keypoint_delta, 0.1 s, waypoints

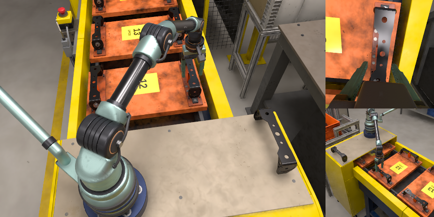R 88 761 730, 0 100 0, 99 0 13, 60. Camera 849, -3 81 59, 100 4 0

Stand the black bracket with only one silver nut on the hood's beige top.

R503509501499500502499500501
